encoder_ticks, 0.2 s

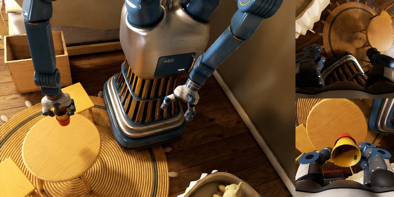R joints 72 56 8 99 -51 17 -111, 219 -514 538, 0 7 -100, 0 100 7, 45, tips 0 -34 115, 16 33 117, -16 33 117. L joints -21 73 -9 123 -18 -37 99, 374 -52 605, 30 -47 -83, -46 -83 30, 96, tips 0 59 117, 15 -59 118, -15 -59 118. Torso joints 55. Camera 828 -483 1417, -53 32 -79, 33 93 15
2867,2685,2145,3169,1472,2241,788,45,0,-34,115,16,33,117,-16,33,117,1808,2876,1944,3447,1841,1630,3173,96,0,59,117,15,-59,118,-15,-59,118,55

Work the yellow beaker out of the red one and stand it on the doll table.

2846,2644,2145,3231,1481,2239,811,30,0,-18,109,15,17,112,-15,18,112,1836,2907,1952,3469,1784,1514,3124,100,0,62,116,15,-61,117,-15,-61,117,54
